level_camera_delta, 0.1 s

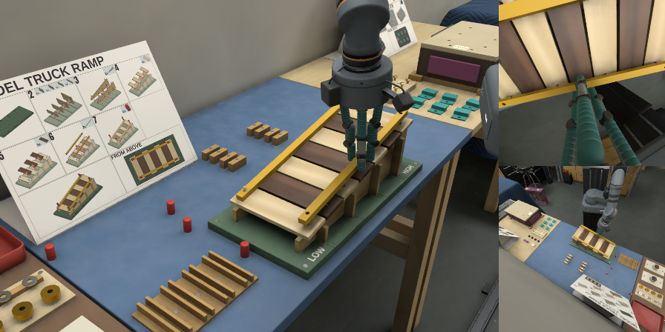R 215 464 838, 13 98 15, 15 -17 97, 24. Base. Camera 572, 0 50 87, 100 0 0

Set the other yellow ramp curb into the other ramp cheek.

R501510502501500500476
